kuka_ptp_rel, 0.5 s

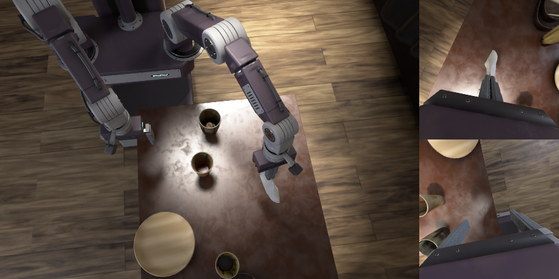R joints -28 27 94 0 59 28, 407 -3 164, 0 0 -100, 0 -100 0, 110. L joints 26 49 62 3 56 -15, 555 417 139, 23 6 -97, 22 -98 0, 2. Torso joints 263. Camera 734 205 1038, -33 4 -94, 11 99 0

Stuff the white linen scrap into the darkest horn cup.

R: PTP_REL {A1 -0.02, A2 0.10, A3 -0.14, A4 -0.01, A5 0.07, A6 0.02}
L: PTP_REL {A1 -2.03, A2 -18.94, A3 27.78, A4 1.05, A5 -3.40, A6 -14.03}
L: GRIP(0.0)
